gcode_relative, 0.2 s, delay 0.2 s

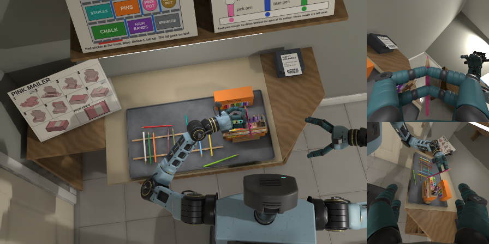R 356 -181 318, 15 88 -45, 87 10 49, 112, tips 19 -66 131, 19 66 131, -19 66 131, -19 -66 131. L 475 46 256, 39 -92 -9, -68 -35 65, 0, tips 19 6 108, 19 -7 110, -19 -4 107, -19 6 108. Base. Camera -169 115 1729, 38 12 -92, 6 -99 -10

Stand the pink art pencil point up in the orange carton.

T2 G91 G1 X1.2 Y-4.8 Z-2.0 A2.7 B-11.5 C-2.1 S0.0
